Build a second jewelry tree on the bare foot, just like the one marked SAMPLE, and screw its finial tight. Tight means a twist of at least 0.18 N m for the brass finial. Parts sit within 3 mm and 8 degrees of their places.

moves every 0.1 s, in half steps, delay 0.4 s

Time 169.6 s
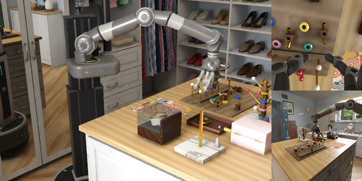C520 R608684758499600500432499426043t500466676i530622659m500532678r470622659e517586781

hold
hold
R498498500
hold
R500500500
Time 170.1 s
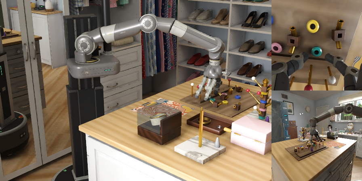C520 R610691761500600500432500426043t500466676i530622659m500532678r470622659e519591782

R500508500
R498518500
R498524500
R498524500
R498520500
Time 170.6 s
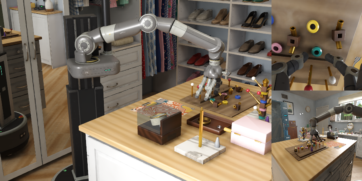C520 R610691761500600500432500426043t500466676i530622659m500532678r470622659e519591782

R500514498t500504500i500503497m500496500r500503497
R500508498t500505500
R500506500t500505500m500495500
Rt500505500i500503497m500496500r500503497
Rt500505500m500496500
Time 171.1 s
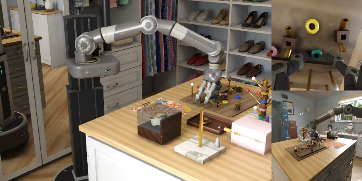C520 R610697761500600500432500427042t500466676i530622659m500532678r470622659e520594782

Rt500505500m500496500
Rt500506500m500495500
Rm500495500
Rt500502499m500499500
Rt500504498i500503497m500496498r500503497
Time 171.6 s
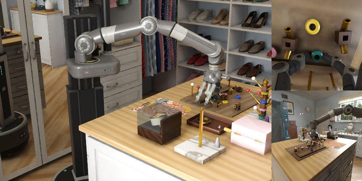C520 R611697762500600500432501426031t500471676i530621660m500525678r470621660e520594782

R496502498t500507497i500499501m500491497r500499501
R496490498t500509497i500495504m500490496r500495504
R498476498t500508498i500492506m500491497r500492506
R500464500i500492506r500492506
R500462500i500492506r500492506
R500474500i500492505r500492505
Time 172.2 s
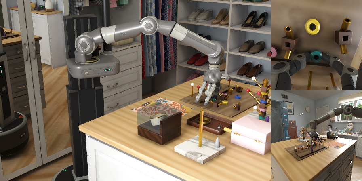C520 R610697761500600500432500427027t500473676i530619662m500523678r470619662e519594782

hold
Ri500498501r500498501
Ri500496502r500496502
R498496500i500495503r500495503
R498482502
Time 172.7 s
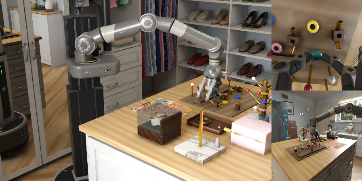C520 R610690761500600500432500426026t500473676i530607670m500523678r470607670e518590782

R498464504i500496502r500495502
R496438512
R494420524
R488416546i500498501r500496502
R484420564
